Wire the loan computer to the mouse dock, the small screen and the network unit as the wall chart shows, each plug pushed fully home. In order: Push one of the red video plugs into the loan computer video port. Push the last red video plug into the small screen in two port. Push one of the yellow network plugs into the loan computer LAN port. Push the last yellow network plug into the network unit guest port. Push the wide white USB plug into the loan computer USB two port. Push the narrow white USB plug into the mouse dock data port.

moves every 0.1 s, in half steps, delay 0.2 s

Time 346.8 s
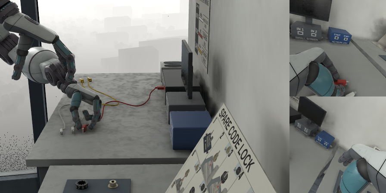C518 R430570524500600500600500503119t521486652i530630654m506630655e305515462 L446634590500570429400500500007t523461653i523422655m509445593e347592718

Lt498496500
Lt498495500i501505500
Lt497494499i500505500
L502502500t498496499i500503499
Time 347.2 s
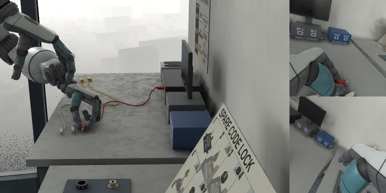C518 R430570524500600500600500503119t521486652i530630654m506630655e305515462 L446634590500570429400500500001t524458654i524428655m509445593e347592718

L500474502500498500500t498490496i501508496m500500497
L502444506500494504500t500484494i503514494m500501496
L506434506501486512500e510494497
L508442505501478520500t501487496i502513496m500500496e511498481
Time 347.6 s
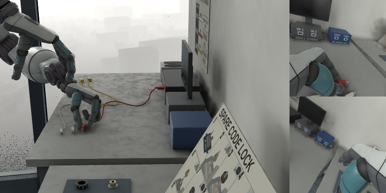C518 R430570523500600500600500503119t521486652i530630654m506630655e305515462 L446632590500570429400499499000t522457654i524429655m509445592e346592718

L508456503502474524500t502486496i502515495m500500496e508502469
L512466503502472526500t502484495i502517494m500500496e511504465
L514472505500472526500m500500496e513502465
L517478507498472526500m500500496
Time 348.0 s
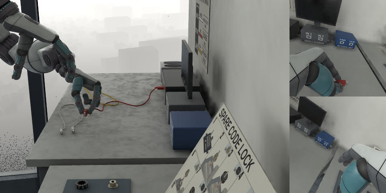C518 R430570524500600500600500503119t521486652i530630654m506630655e305515462 L447619591501571429402487485000t522455653i525430655m509446587e348592715

L523476510498472524500i503516494m500500496
L523482512496472524500
L527488514496472524500m500499497
L529490514494472525500
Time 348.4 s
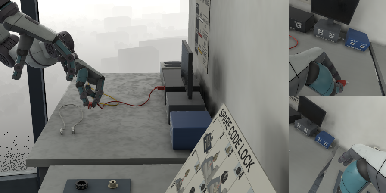C518 R430570524500600500600500503119t521486652i530630654m506630655e305515462 L451613593503570428412468465000t522456653i524430655m509446582e351592707

L529494516492472525500
L527496516492472523500
L527496514489472521500e519488485
L529498514489472521500e532476504
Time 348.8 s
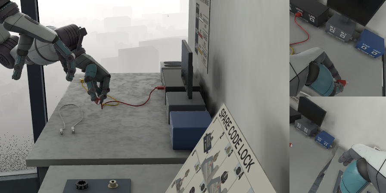C518 R430570523500600500600500503119t521486652i530630654m506630655e305515462 L457611596506566425429450451000t522455653i525430655m509445579e353592700

L532500520487472521500e526482500
L530504522486474521500t503487496i502513495m500499499e513492491
L527502518485474519500t503485495i502515494e518486501
L527500516485472519500t503484495i502516494e518484505
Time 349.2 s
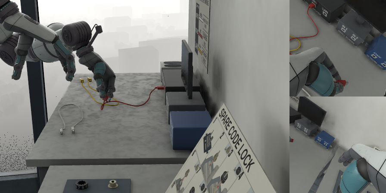C518 R430570523500600500600500503119t521486652i530630654m506630655e305515462 L464610599512560421449436443000t522455653i525430655m509445579e358589698

L527504518483472519500e508494493
L527506516483472517500t503485495i502514495e499504484
L527504514481472515500t503484494i503515494
L525508514481472513500
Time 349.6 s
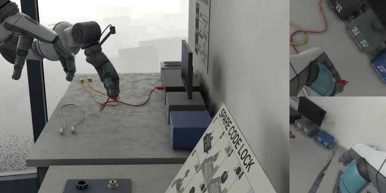C518 R430570524500600500600500503119t521486652i530630654m506630655e305515462 L471611603520553418472422443000t523456653i524430654m509444578e360587697

L525510516481472511500t503484495
L523512516479472512500
L523516514479472512500
L523518512479472510500
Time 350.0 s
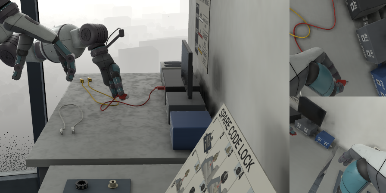C518 R430570523500600500600500503119t521486652i530630654m506630655e305515462 L477612606533543416492413452000t523455653i525430654m509444578e359589693

L523520510477472508500
L523522508477472508500
L525520506477472508500e484510479
L522520500476472506500e482510477
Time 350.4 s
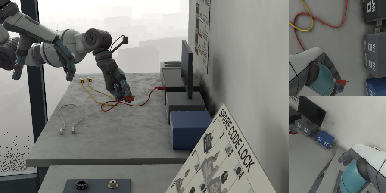C518 R430570524500600500600500503119t521486652i530630654m506630655e305515462 L483615609547532418508406468000t524455653i525430654m509444578e355591688

L526528500476472504500
L532534502478472502500
L548536500484480501500t500484494i502516494e518488493
L562538501490488501500e546468505
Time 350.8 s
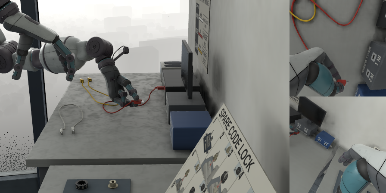C518 R430570524500600500600500503119t521486652i530630654m506630655e305515462 L489619610562520424517402488000t524455653i525430654m509444578e352593683

L567528505e554460498
L554518504500498500500e550462498
L530506504e530474502
Le510490503
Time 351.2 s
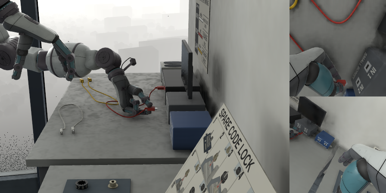C518 R430570524500600500600500503119t521486652i530630654m506630655e305515462 L502627611570514430518402499000t522455653i525430654m509444578e360588681

Lt500486496i502513496
L498502500t500492498i501508498
Lt500494498i501507498
Lt500491498i501509497
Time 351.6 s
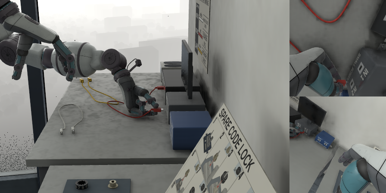C518 R430570523500600500600500503119t521486652i530630654m506630655e305515462 L505627611570514430518402499000t522455653i524430654m509444578e363585681

L506500498498498502500t501488497i502512496
L510498495496498502500
L512498493496498502500i502512496
L510500495496498504500t501487496i502513496e516486503
